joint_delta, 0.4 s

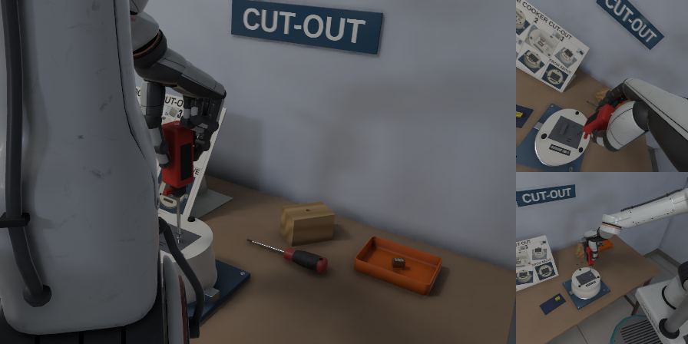R joints -60 -2 121 -55 51 64, 392 395 290, 0 1 -100, 99 16 0, 36, tips 21 38 176, 33 95 178, 9 95 178, -14 61 80, -31 60 72. Torso joints 566. Base. Camera -40 -254 590, 64 66 -39, 73 -68 5

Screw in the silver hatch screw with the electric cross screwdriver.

R499503503499498504485t502526493i498486496m499486495r500500500l500500500 B500500500
